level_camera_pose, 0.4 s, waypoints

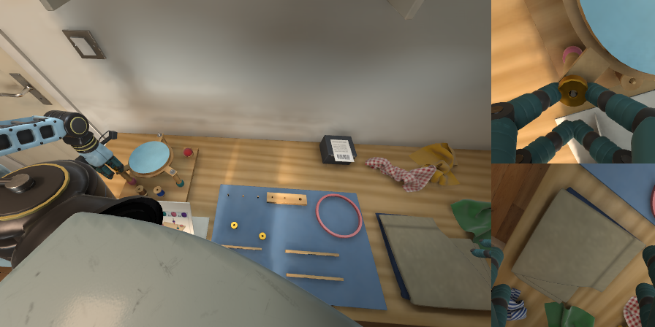R 542 431 7, 0 100 1, -52 -1 85, 112, tips 19 -66 131, 19 66 131, -19 66 131, -19 -66 131. L -474 572 333, -3 100 -8, 92 0 -40, 13, tips 19 15 131, 19 -15 132, -19 -4 130, -19 4 131. Base. Head 29 57. Camera 713, 0 84 54, 100 0 0
R635608252500600501448499585112t500500500i500500500m500500500r500500500 L381643333497600492592500460013t500500500i500500500m500500500r500500500 B500500500 E500500

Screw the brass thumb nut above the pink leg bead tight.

R635608252500600500448500585112 L380644334495600493581499441000t500489497i500517493m500512494r500487494 E500499
